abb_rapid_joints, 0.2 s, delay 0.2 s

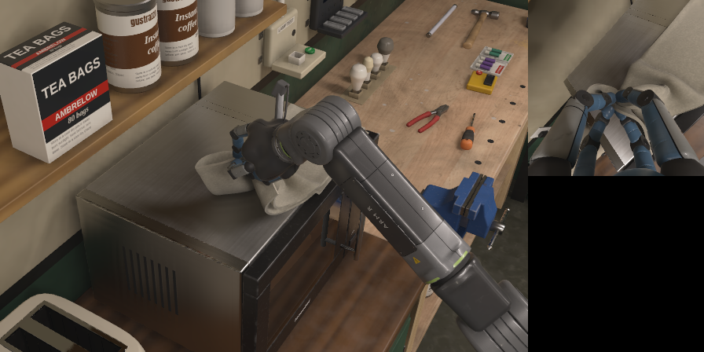R joints -41 45 -115 69 -143 -75 -1, 489 -267 403, 29 -69 -66, -50 48 -72, 3, tips 0 -10 145, 12 -2 145, -4 9 143, -11 0 144. Camera 702 626 1093, -21 -76 -62, -97 25 3
MoveAbsJ [-41.0,45.1,-115.1,69.1,-143.5,-75.2,-1.5], vmax, fine, tool0;
g_MoveTo 3.4;
Set_thumb [0.0,-10.3,144.9];
Set_index [11.8,-2.1,145.3];
Set_middle [-4.1,9.1,143.5];
Set_ring [-10.7,0.0,144.2];

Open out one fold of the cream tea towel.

MoveAbsJ [-53.8,55.9,-117.0,87.2,-142.4,-57.6,-8.1], vmax, fine, tool0;
g_MoveTo 0.0;
Set_thumb [0.0,-1.8,139.3];
Set_index [-4.9,0.0,135.5];
Set_middle [0.2,-4.9,135.5];
Set_ring [3.1,0.1,136.2];
